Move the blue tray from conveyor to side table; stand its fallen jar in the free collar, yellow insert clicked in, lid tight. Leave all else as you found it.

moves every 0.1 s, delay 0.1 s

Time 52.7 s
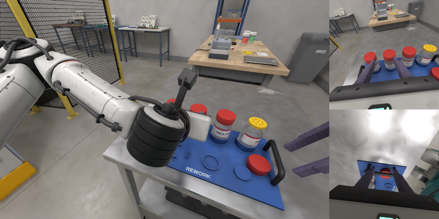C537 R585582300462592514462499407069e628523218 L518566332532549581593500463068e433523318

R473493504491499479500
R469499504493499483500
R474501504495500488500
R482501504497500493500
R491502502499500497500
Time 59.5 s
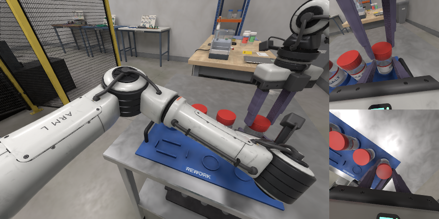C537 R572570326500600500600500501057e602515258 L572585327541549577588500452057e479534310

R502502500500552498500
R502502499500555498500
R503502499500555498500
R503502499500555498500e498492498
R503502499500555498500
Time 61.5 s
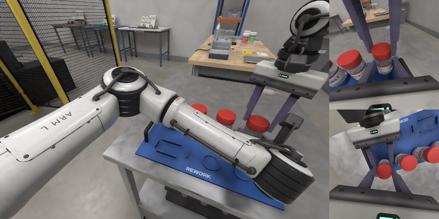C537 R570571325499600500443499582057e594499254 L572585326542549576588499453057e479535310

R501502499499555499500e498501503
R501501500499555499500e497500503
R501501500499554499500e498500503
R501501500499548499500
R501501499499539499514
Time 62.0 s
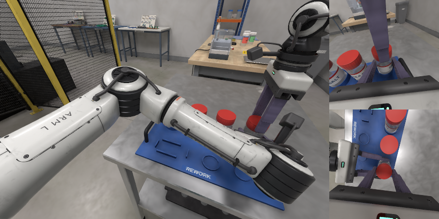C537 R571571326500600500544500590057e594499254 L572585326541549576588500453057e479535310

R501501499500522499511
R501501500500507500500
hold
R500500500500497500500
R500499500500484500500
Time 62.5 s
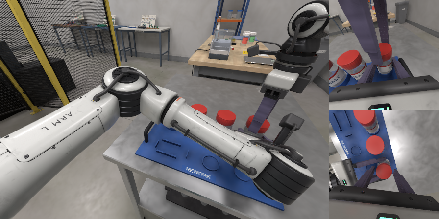C537 R571572326500600500574500568069e593497254 L572586326541549577588500453057e479535310

R500499500500469500500
R500500500499458500500
R500500500499451500500
R500500500500449501500
R500500500500448501500
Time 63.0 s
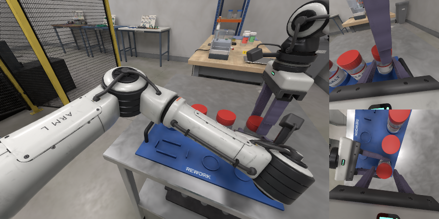C537 R571572326500600499520501598068e595501255 L572586326541549577588500453057e479535310

R501500501500448501500
R500500501500448501500
R500500500500448500500e502505501
R500500500500448500500
R500500500499448501500
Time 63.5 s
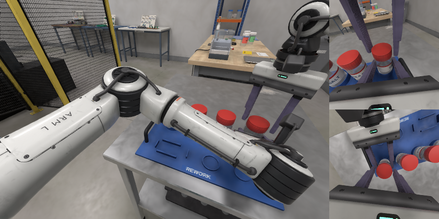C537 R570571325500600499428500570068e598505256 L572585326541549577588500453057e479535310

R500500500499449501500
R500500500500449501500
R501500500500449501500
R501500500500455500500
R500500500500463500460e501501500
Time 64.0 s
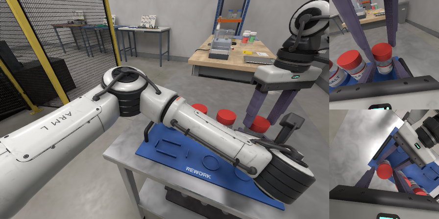C537 R571571324500600498401500487068e600510257 L572585326541549577588500453057e479534310

R500500500500479500460
R500500500500493500460
hold
R500501500500501500460
R501501501500501500490
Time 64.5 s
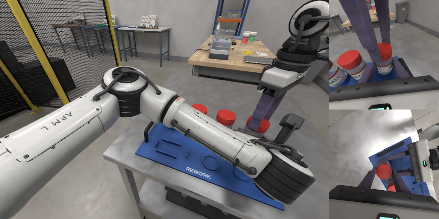C537 R571571324501600498417499445057e600510257 L572585326541549577588500453057e479535310

R501501501500503500490
R501500500500516500490
R501500500500531500500
R501501500500543499500
R501501501500550499500
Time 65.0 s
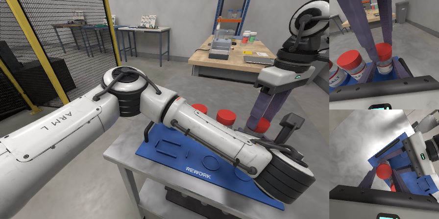C537 R571571324500600498405499467056e600510257 L572585326541549577588500452057e479535310

R502501501501553498500
R502501501501553498500e496489497
R503501500500553498500
R503501500500554498500
R503501500500554497500
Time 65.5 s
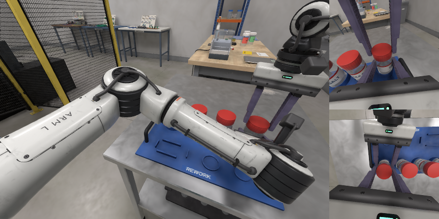C537 R570571325498600499421499561056e599506256 L572586327542549577588500452057e479535310

R503502500500553497500
R503502499499553497500
R503502499499552498500e491489499
R503502499499547498500
R503502498499539498500
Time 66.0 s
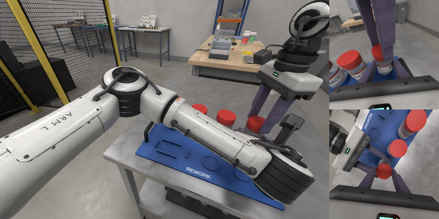C537 R570571326499600500500500600056e596501254 L572586326542549577588500452057e479535310

R501502499500524499500
hold
hold
R499501500500514500500
R499501500500526500500
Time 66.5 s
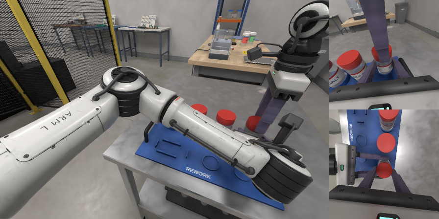C537 R572572326501600500545500589056e595499254 L572585326542549576588500452057e479535310

R500501500500531500500 L500500500
R500501500500529500500
R500501500500519500500
R501500501500508500500
R501500500
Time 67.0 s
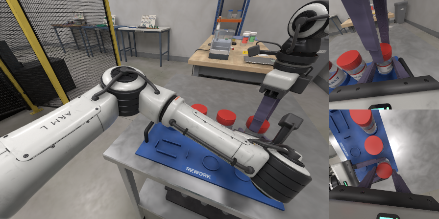C537 R572572326501600500578499562058e593497254 L572586326542549576587500451056e479534310

hold
R501500500500501500517 L500500500500498500515
L500500500500499500512
hold
hold
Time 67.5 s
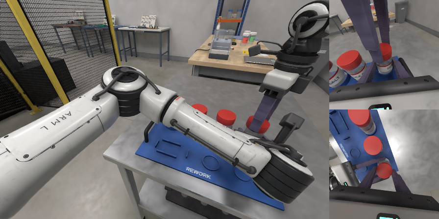C537 R572572326501600500579500561060e593497254 L572586326542550576588500452068e479534310

R499499500 L499499499
R500492500 L496495494500499500500
R501483500 L491490486
R502473497 L486484475
R504465491 L479478471e498486499
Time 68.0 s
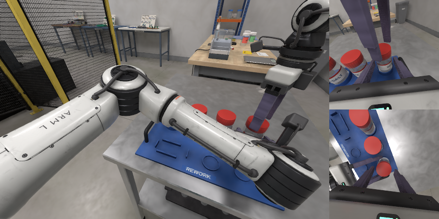C537 R572568326501600500580500560074e592496253 L570583323541549577588500453068e479533310

R510465482 L470476477498498501500e491482502
R515471473 L462477487496497502500
R517475470 L457479499495497502500
R517477471 L453481507495496503500e463486512
R513483478 L452483510495495504500e461475507
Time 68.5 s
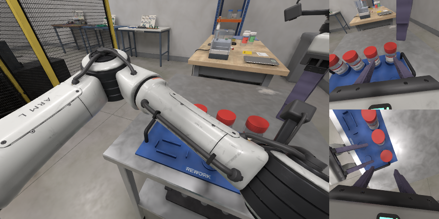C537 R578551315501600500580499560074e597489242 L552571314539554575589499455068e470526313

R509489485 L454483510495495503500e460475504
R504495493 L455483509494495503500e457476502
L457484507494496503500e458476497
L467488505496497502500e468485497
R500500500 L480492503497498502500
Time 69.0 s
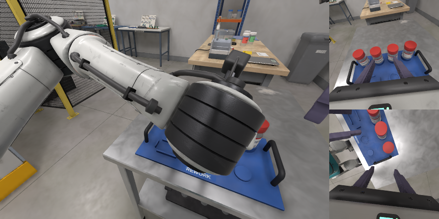C537 R582545308501600500580499560074e600488235 L527561318530563572592500462068e447513315

L491496502
L497499501
hold
hold
hold
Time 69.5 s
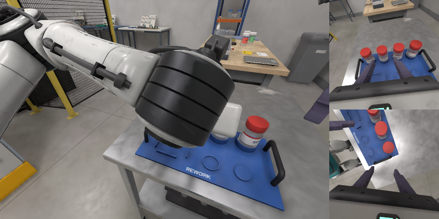C537 R582546307501600500580500560074e600488235 L522559319528565571593500463068e441512315

hold
hold
hold
hold
hold
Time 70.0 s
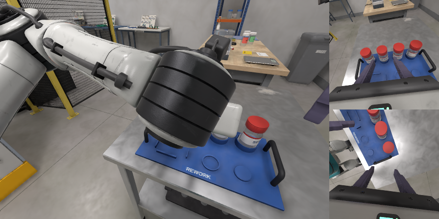C537 R582546308501600500580500560074e600488235 L522559319528565571593500463068e441512315

done
